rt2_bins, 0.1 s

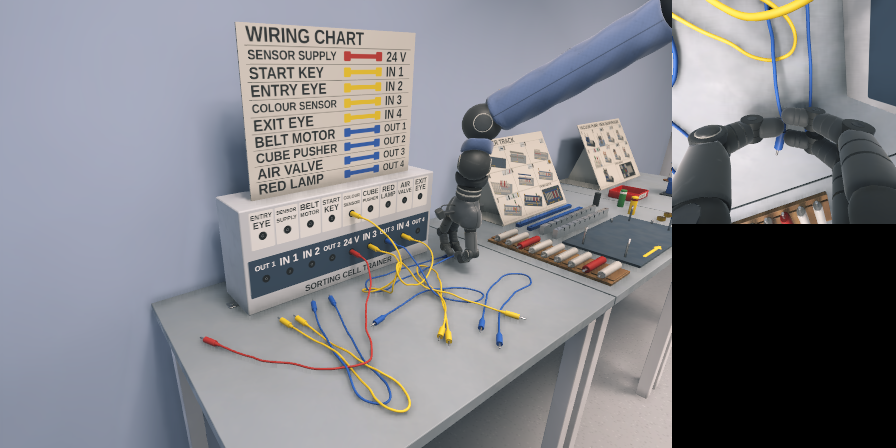R 641 -637 24, 11 -9 -99, 80 -58 14, 0, tips 0 -12 158, 15 6 158, -15 11 160. Base. Camera 294 329 493, 58 -74 -36, -79 -61 -1

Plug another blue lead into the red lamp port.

0 124 131 138 128 129 145 255 128 128 128 128 128 128 128 128 128 128 128 128
